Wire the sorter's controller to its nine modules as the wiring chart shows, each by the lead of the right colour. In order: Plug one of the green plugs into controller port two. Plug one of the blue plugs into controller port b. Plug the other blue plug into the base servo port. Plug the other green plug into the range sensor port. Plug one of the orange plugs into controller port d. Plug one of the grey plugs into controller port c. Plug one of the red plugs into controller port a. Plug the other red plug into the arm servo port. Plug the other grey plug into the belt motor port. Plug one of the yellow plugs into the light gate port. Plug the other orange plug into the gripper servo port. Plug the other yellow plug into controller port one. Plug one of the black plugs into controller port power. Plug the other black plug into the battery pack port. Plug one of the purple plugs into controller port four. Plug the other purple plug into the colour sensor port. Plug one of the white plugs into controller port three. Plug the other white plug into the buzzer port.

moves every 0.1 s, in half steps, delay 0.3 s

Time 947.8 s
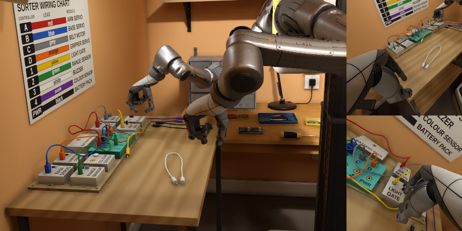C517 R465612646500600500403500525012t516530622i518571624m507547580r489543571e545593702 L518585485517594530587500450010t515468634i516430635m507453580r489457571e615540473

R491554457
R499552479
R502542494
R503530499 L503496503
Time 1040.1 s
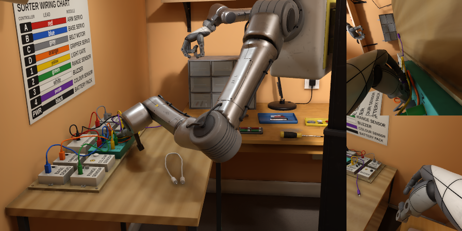C517 R520575728492594466402500522010t517532622i518569623m507547580r489544571e637529752 L449623614430550551442503418000t518461622i519440622m507452569r489454561e522589501

L500486500t499505501i499496501m499500502r500500502
Li499500500m499500504
Lt500501500i500502500m500500502
L503498499m500500502
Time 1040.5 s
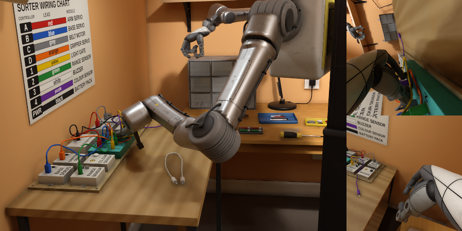C517 R520575728493594466402500522010t517532622i518569623m507547580r489544571e637529752 L448622614430549551442503418008t517466622i518431624m507453577r489456571e522589500

Lt500499500
Lt500498500i500502500
Lt501495500i501506500
Lt501495500
Lt501495500i501506500
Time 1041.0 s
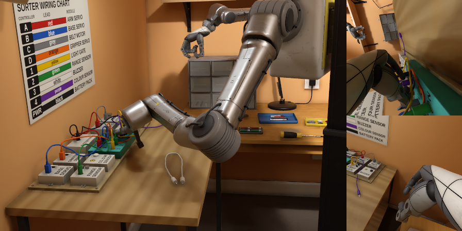C517 R520575728493594466402500522010t517532622i518569623m507547580r489544571e637529752 L448621614430549551442503418008t517467622i518432624m507453579r489457571e522589500

Lt500500499i500506500
Lt501488496i502512494m500500499r500500499
Lt503476490i505523486m500500497r500500497
Lt504467484i507529478m500500496
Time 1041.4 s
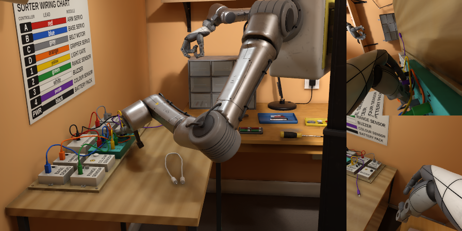C517 R520575728493594466402500522010t517532622i518569623m507547580r489544571e637529752 L448621614430549551443503418001t517463623i519437625m507453579r489457571e522589500

L501500498t504469484r500500497
L501504498t504469484m500500497r500500497
L503508499t504470485m500500497r500500497
L503518499t504470485m500500497r500499497
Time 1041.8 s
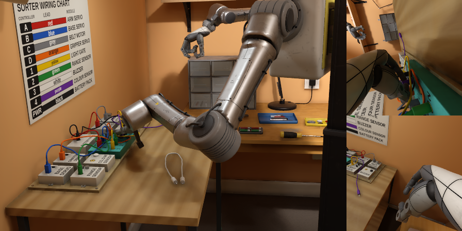C517 R520575728493594466402500522010t517532622i518569623m507547580r489544571e637529752 L448621614430549551443503418000t518461622i519439624m507453576r489456568e522589500

L501528498t504470485m500500497r500499497
L501532498t504470485m500500497r500499497
L501532498t504470486m500500497r500499497
L501530498t504470486m500499497
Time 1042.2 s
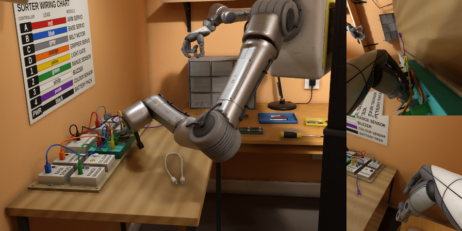C517 R520575728492594466402500522010t517532622i518569623m507547580r489544571e637529752 L448622614429548551443503418000t518461621i519440624m507453573r489456565e522589500

Lt504469485i506527481r500499498
Lt504469485m500499499r500499499
Lt504469485m500499499
Lt504470485i506526482
L501512498500500500500t502477490i504519488m500500502r500501502
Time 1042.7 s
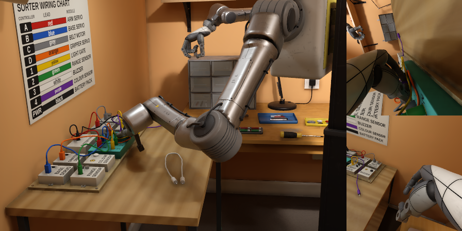C517 R520575728492594466402500522010t517532622i518569623m507547580r489544571e637529752 L449623614429548552443503418000t518461621i519441622m507452568r489454560e522589501

L503500499t500492497i501505497m500501506r500502506
L501494498t499503501i499493501m500501511r500502507e504504501
L500490500t499505501i499492501r500501506
L500488500501500503500t499506501i499492501r500501506
L500486500i499496501m500500502
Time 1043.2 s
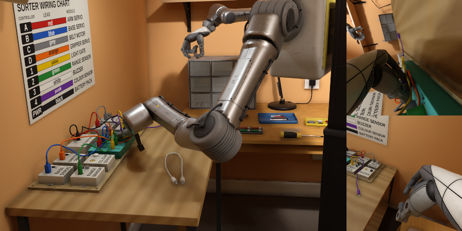C517 R520575728493594466402500522010t517532622i518569623m507547580r489544571e637529752 L449623614429548551443503418000t518462621i519439623m507453572r489456564e522589500

Li500499500m500500502
Li500501500
hold
L503498499t500499500
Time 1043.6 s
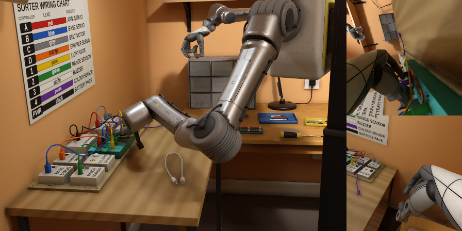C517 R520575728493594466402500522010t517532622i518569623m507547580r489544571e637529752 L448621614429548552442502418008t517467622i518431624m507453579r489457571e523589500

Lt500498500i500502500
Lt501495500i501505500
Lt501495500
Lt501495500i501505500
Lt500501500i500505500
Lt500498499i499501499
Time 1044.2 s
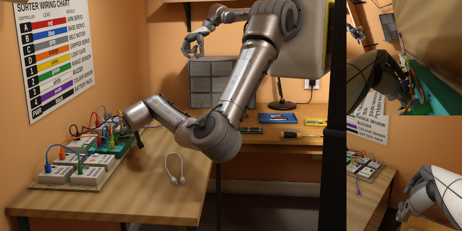C517 R520575728493594466402500522010t517532622i518569623m507547580r489544571e637529752 L448621614429548552443502418004t517464622i519435624m507453580r489457572e523589500

Lt502486495i502512494m500500498r500500498
Lt503474489i505522486m500500496r500500497
Lt504468484i506528481r500500497
L503502499t504469484m500500497r500500497
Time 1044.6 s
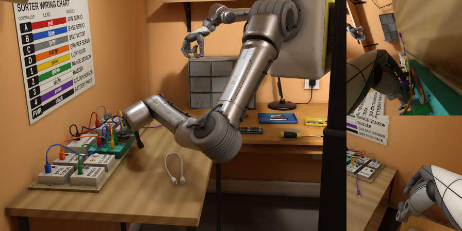C517 R520575728493594466402500522010t517532622i518569623m507547580r489544571e637529752 L448621614429548552443502418002t517463622i519437624m507453580r489457572e523589500

L503508499t503470484m500500497r500500497
L503520499t504470485m500500497r500500497
L503532499t504471485m500500497r500499497
L501536498t504471485m500500497r500499497
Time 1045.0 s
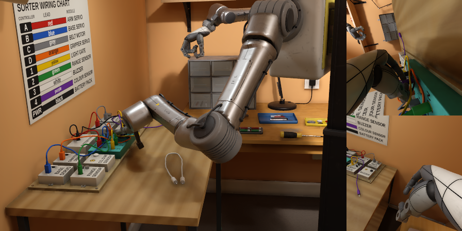C517 R520575728493594466402500522010t517532622i518569623m507547580r489544571e637529752 L448621614429547552443502418000t518460622i519438623m507453576r489457568e523589500

L500534500t504470485m500500497r500499497
Lt504470485m500500497r500499497
Lt504470485m500500497
Lt504470485m500499498r500499498
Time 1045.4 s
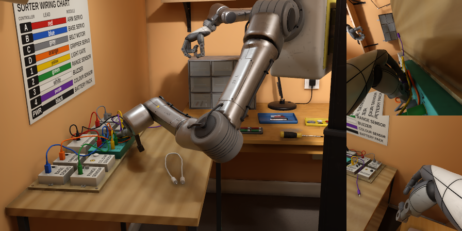C517 R520575728492594466402500522010t517532622i518569623m507547580r489544571e637529752 L448623614428546552443502418000t518461621i519440622m507453572r489456564e523589500

Lt504470485m500499498r500498499
L501520498t504470485i506525483
L501510498t502478490i504518489m500500502r500500502
L504500499500500500500t500494498i501503498m500502507r500501506
L511492493501500503500t499506500i499492501m499501508r500503509
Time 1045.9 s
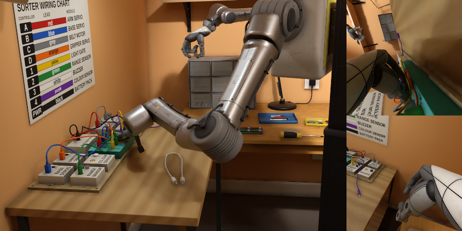C517 R520575728492594466402500522010t517532622i518569623m507547580r489544571e636529752 L448624614428547552443502418000t518461621i519440622m507452568r489454560e522590501

L521486488t499508501i499490502
L531474481t498508501i498490502m500500503r500501505
L532466479t499507501i499496501m500500502e524494478
L522476484m500500502e515496486
